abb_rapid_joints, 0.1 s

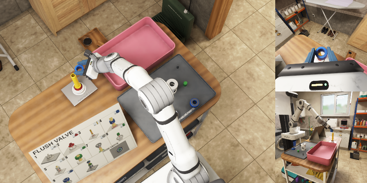R joints 2 34 101 88 33 64, 737 101 233, 60 53 -60, 65 -76 -1, 40. Torso joints 580. Base. Camera 3 266 1654, 32 -21 -93, -58 -81 -2
MoveAbsJ [1.7,33.7,101.1,88.3,32.9,63.6], vmax, fine, tool0;
g_MoveTo 40.2;
Set_torso [579.8];
Set_base [0.0,0.0,0.0];

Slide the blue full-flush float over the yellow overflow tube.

MoveAbsJ [-0.9,34.9,99.9,90.3,31.1,63.5], vmax, fine, tool0;
g_MoveTo 30.2;
